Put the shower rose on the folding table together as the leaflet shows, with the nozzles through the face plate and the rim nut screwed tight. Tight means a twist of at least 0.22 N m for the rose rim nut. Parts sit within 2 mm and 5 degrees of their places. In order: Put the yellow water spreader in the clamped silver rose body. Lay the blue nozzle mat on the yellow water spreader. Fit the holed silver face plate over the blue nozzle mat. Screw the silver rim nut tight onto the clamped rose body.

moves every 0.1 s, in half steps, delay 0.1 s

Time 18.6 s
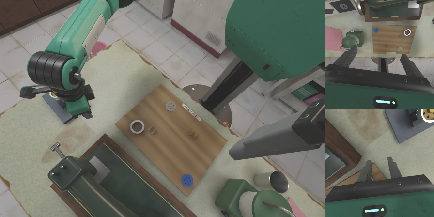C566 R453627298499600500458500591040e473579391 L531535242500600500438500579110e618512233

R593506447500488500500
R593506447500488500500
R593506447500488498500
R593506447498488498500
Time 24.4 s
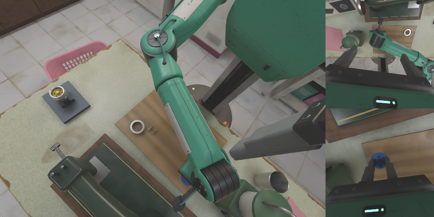C566 R538638247500600499429500570027e507586336 L531535242499600500438499579110e618512233

R413476555500512500500e445500553
R409486557500512500500
R409490557500512500500
R409490557502512500500
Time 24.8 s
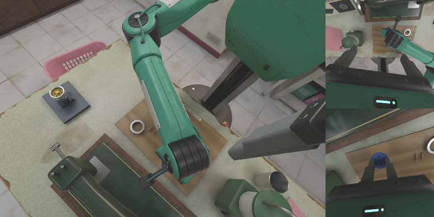C566 R519632258500600499435500576027e494584349 L531535242500600500438500579110e618512233

R409490557502512500500
R411492557500512500500
R411492557500514500500
R409490557500514500500
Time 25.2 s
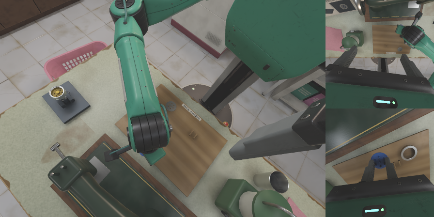C566 R499631270500600500442500582027e484583363 L531535242500600500438499579110e618512233

R409490557500512500500
R411492557500512500500e477500554
R409492557500512500500e481502548
R409492559500512502500
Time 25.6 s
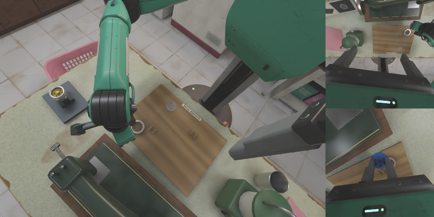C566 R480629282500600500451500587027e478581376 L531535242500600500438499579110e618512233

R407490559500514502500
R409492557502512500500
R409492557502512500500
R409492557500512502500
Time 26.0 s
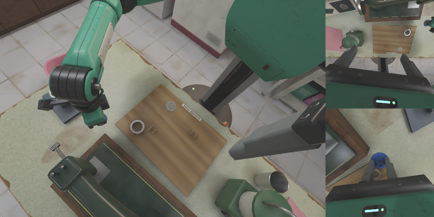C566 R460627294500600500459500591027e474580387 L531535242500600500438500579110e618512233

R409490559500512502500
R409490559500514500500
R409490557500514500500
R409494557500512502500
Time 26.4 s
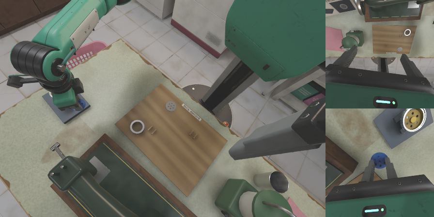C566 R440626306500600500468500595027e472578394 L531535242500600500438500579110e618512233

R413500557500508502500
R425510551
R441518539500502502500
R468524524
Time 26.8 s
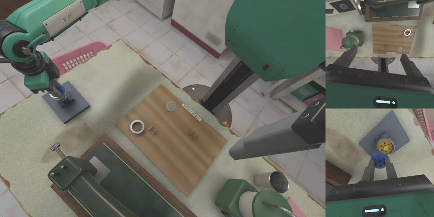C566 R422626317501600500474500597027e471576397 L531535242500600500438500579110e618512233

R490522510
R500514504
hold
hold
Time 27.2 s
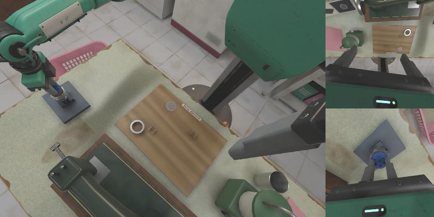C566 R417631320500600500475500597027e472578397 L531535242500600500438500579110e618512233

hold
hold
hold
R504498500
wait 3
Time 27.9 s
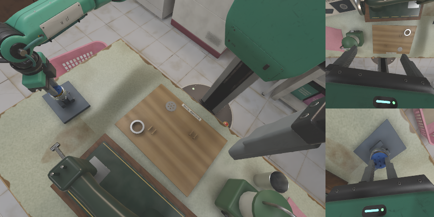C566 R417631320500600500475500597027e472578397 L531535242500600500438500579110e618512233

R500500502
R500506502
R502510502
R502510504
R502508504
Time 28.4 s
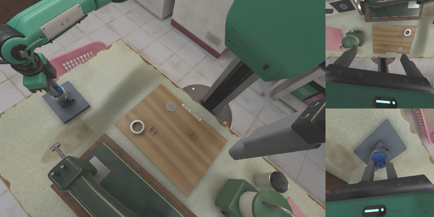C566 R417632320500600500475500597027e472578397 L531535242500600500438500579110e618512233

R502508504
R502506502
hold
hold
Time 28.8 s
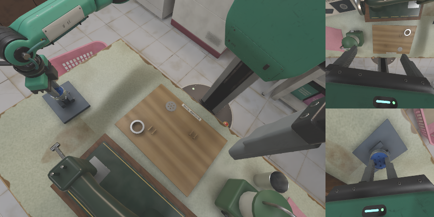C566 R417634320500600500475500597027e472579397 L531535242500600500438500579110e618512233

hold
R502502502500498500515
R502502502500498500508
hold
hold
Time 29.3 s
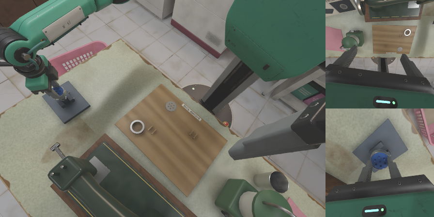C566 R417634320500600500474500596035e472579397 L531535242500600500438500579110e618512233

R502492504
R502476504
R522462502500502500500
R554456501500506500500
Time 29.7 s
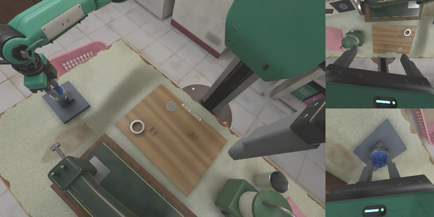C566 R418631320500600500474500597035e472578397 L531535242500600500438500579110e618512233

R582464503500508500500
R598482505498512498500
R606498503498516498528
R608506503500518498500
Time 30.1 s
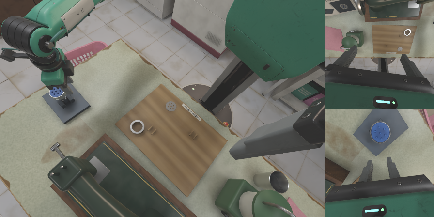C566 R436626320499600500481500598035e471577406 L531535242500600500438499579110e618512233

R608508503500516498500
R608508503498516498500
R608508503498516498500
R608508503500516496500
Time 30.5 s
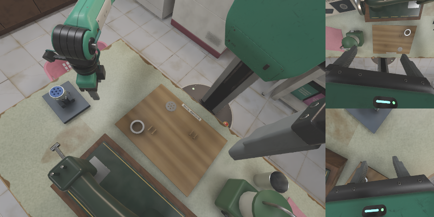C566 R458627320499600500494500600063e471580413 L531535242500600500438500579110e618512233

R610510503500518496500
R608508503500518498500
R608510505500516498500
R606508503500516498500
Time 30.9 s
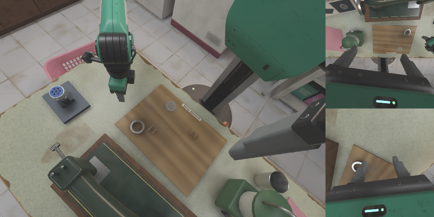C566 R481629321499600500506500600063e472584414 L531535242500600500438500579110e618512233

R606508503500516498500
R608508503498516498500
R606510503498516498500
R606512505500516498500
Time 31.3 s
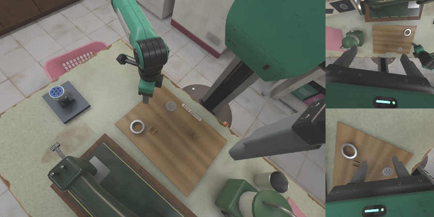C566 R504632321499600500519501598063e472588410 L531535242500600500438500579110e618512233

R602522505500516498500
R598536505500516498500
R576550505500512498500
R546560505
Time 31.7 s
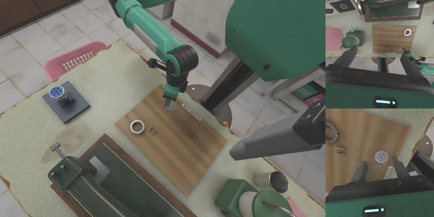C566 R525638321499600500530500595063e475594401 L531535242500600500438500579110e618512233

R522556504
R508540504
R502522502
hold
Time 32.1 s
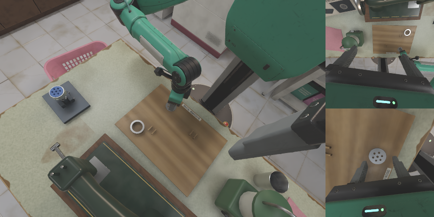C566 R529649322500600500531500595063e478601399 L531535242500600500438500579110e618512233

R500500502
hold
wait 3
R498500502
hold
